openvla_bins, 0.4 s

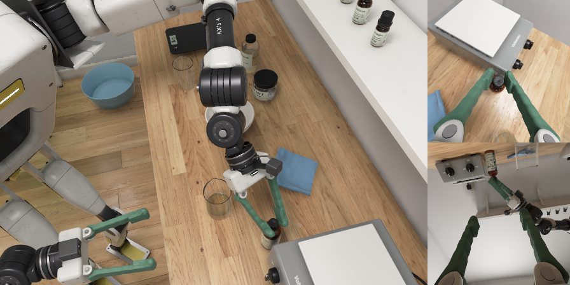R -137 191 664, 97 -22 11, -24 -77 59, 90. L 135 183 741, 44 87 24, -82 49 -30, 23. Camera 828, -6 -59 -80

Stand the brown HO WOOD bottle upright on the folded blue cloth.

128 128 128 128 128 128 185 131 101 111 127 122 120 3
